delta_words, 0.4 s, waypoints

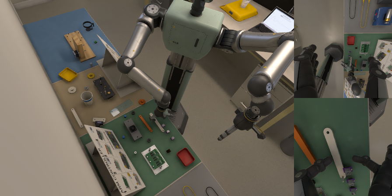R 187 1276 638, 0 100 -1, 91 1 41, 45, tips 0 -34 131, 23 103 129, 0 29 131, -23 102 129. L 466 834 369, 0 100 0, -88 0 -48, 126, tips 0 76 145, 23 -74 147, 0 -74 147, -23 -74 147. Base. Camera 2160, 7 84 53, 100 -8 0

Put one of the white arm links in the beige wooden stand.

R left 8 up 1 ccw 3 close 12t500508498i500501501m500496499r500500500 L right 0 tipaway 0 B500500500
